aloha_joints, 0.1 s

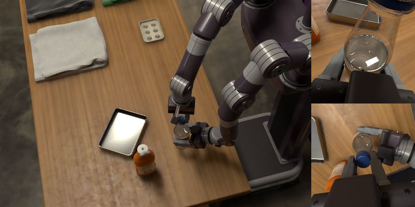R joints -39 63 9 67 0 40 149, 456 129 204, 0 0 -100, -94 34 0, 31. L joints 11 67 66 53 -44 -64 -4, 462 126 69, 71 -50 -50, -57 -82 1, 67. Torso joints 882. Camera 689 950 1668, -9 -53 -85, -97 25 -5
[0.192, 1.162, 1.158, 0.918, -0.768, -1.114, -0.073, 0.72, -0.677, 1.106, 0.154, 1.176, -0.001, 0.705, 2.600, 0.33, 0.882]

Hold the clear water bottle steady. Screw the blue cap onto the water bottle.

[0.191, 1.162, 1.160, 0.918, -0.764, -1.116, -0.077, 0.68, -0.678, 1.105, 0.154, 1.178, -0.001, 0.706, 2.601, 0.29, 0.882]
